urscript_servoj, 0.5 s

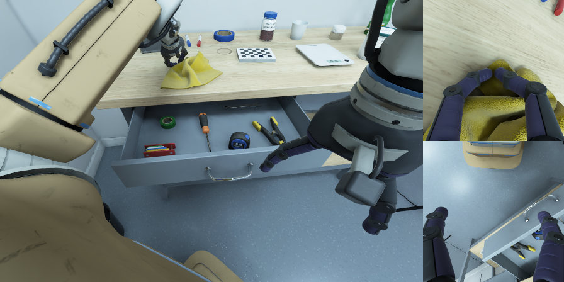R joints 139 -10 -89 87 -84 44 101, 284 12 258, 0 0 -100, 0 100 0, 126, tips 0 -74 146, 0 74 147. L joints 119 7 126 66 29 11 -14, 591 618 173, 49 43 -75, 86 -36 35, 3, tips 0 10 146, 0 -9 147. Torso joints 376. Camera 98 52 496, 53 42 -74, 62 -79 0
servoj([2.4244, -0.1821, -1.5501, 1.5212, -1.4600, 0.7760, 1.7566]) # right
rq_move(0) # right
set_thumb([0.000, -0.074, 0.146]) # right
set_index([0.000, 0.074, 0.147]) # right
servoj([2.0800, 0.1158, 2.1932, 1.1453, 0.5120, 0.1977, -0.2512]) # left
rq_move(249) # left
set_thumb([0.000, 0.010, 0.146]) # left
set_index([0.000, -0.009, 0.147]) # left
set_torso([0.376])

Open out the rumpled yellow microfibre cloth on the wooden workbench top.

servoj([2.4244, -0.1842, -1.5527, 1.5170, -1.4599, 0.7773, 1.7534]) # right
servoj([2.0687, 0.1153, 2.1964, 1.1466, 0.5073, 0.1875, -0.2494]) # left
set_index([0.000, -0.010, 0.147]) # left
